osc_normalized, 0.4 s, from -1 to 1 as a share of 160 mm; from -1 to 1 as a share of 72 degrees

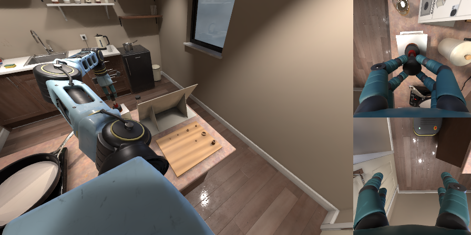R 484 -240 1285, 0 0 -100, 0 100 0, 112, tips 19 -66 131, 19 66 131, -19 66 131, -19 -66 131. L 78 782 1173, -1 0 -100, 8 -100 0, 14, tips 19 15 130, 19 -15 130, -19 -14 131, -19 15 131. Base. Head 58 45. Camera 95 71 1579, 38 60 -71, 85 -53 0

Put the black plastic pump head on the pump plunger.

[0.000, 0.000, 0.000, 0.000, 0.000, 0.000, -1.00, 0.000, 0.000, 0.000, 0.000, 0.000, 0.000, 0.000, 0.000, 0.000, 0.000, 0.000, 0.000, -0.004, 0.004, -0.021, 0.000, 0.000, 0.000, 1.00, -0.003, -0.012, -0.011, 0.000, 0.021, -0.012, 0.000, 0.024, -0.007, 0.000, -0.019, -0.013, 0.000, 0.000, 0.000, 0.000, 0.000]
